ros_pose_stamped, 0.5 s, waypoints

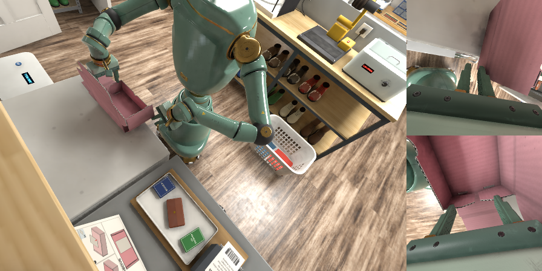R 497 -122 77, 1 1 -100, 100 5 1, 75. L 429 144 54, 27 -54 -80, 4 -82 57, 14. Base. Camera 716 534 785, -48 -24 -85, -72 66 22
right_pose: {position: {x: 0.4970, y: -0.1222, z: 0.0774}, orientation: {x: 0.689, y: 0.725, z: 0.005, w: 0.000}}
right_gripper: {position: 0.0752}
left_pose: {position: {x: 0.4289, y: 0.1436, z: 0.0539}, orientation: {x: 0.945, y: 0.062, z: 0.124, w: 0.295}}
left_gripper: {position: 0.0142}
base: {forward: 0.0000, left: 0.0000, turn_left: 0.000}

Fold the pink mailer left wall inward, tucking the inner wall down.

right_pose: {position: {x: 0.4964, y: -0.1222, z: 0.0651}, orientation: {x: 0.687, y: 0.727, z: -0.001, w: -0.003}}
right_gripper: {position: 0.0760}
left_pose: {position: {x: 0.4916, y: 0.1733, z: 0.0671}, orientation: {x: 0.907, y: 0.116, z: 0.271, w: 0.300}}
left_gripper: {position: 0.0143}
base: {forward: 0.0000, left: -0.0001, turn_left: -0.001}
